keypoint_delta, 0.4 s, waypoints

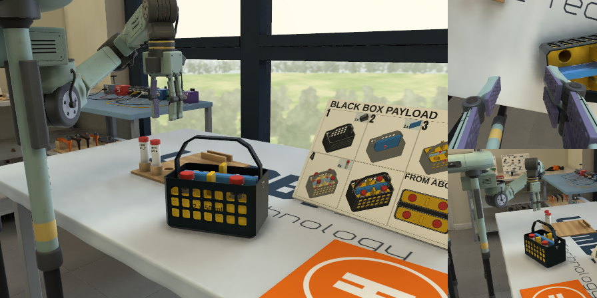R -149 158 1028, 0 100 1, 87 0 -50, 51. Base. Camera 414, 0 24 97, 100 1 0

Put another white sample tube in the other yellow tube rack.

R463529652495500496484500480 B500500500
